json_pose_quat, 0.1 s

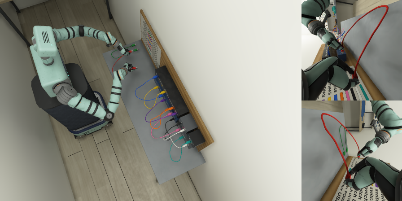R 548 -127 1004, 71 -10 -70, 16 99 2, 2, tips 12 30 104, 14 51 105, 6 38 52. L 575 25 1001, 71 3 -71, -3 100 1, 2, tips 12 -29 104, 14 -50 105, 6 -38 53. Base. Camera 297 -947 2576, 16 31 -94, 91 -41 2
{"right": {"position": [0.548, -0.127, 1.004], "rotation": [0.389, 0.077, 0.918, -0.022], "gripper": 0.002, "thumb": [0.012, 0.030, 0.104], "index": [0.014, 0.051, 0.105], "middle": [0.006, 0.038, 0.052]}, "left": {"position": [0.575, 0.025, 1.001], "rotation": [0.383, -0.011, 0.924, 0.010], "gripper": 0.002, "thumb": [0.012, -0.029, 0.104], "index": [0.014, -0.050, 0.105], "middle": [0.006, -0.038, 0.053]}, "base": [0.000, 0.000, 0.000]}

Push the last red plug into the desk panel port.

{"right": {"position": [0.507, -0.145, 1.027], "rotation": [0.389, 0.046, 0.920, -0.006], "gripper": 0.000, "thumb": [0.016, 0.055, 0.092], "index": [0.018, 0.026, 0.093], "middle": [0.005, 0.038, 0.052]}, "left": {"position": [0.541, 0.016, 1.039], "rotation": [0.382, -0.090, 0.919, 0.037], "gripper": 0.000, "thumb": [0.016, -0.054, 0.093], "index": [0.018, -0.025, 0.092]}}
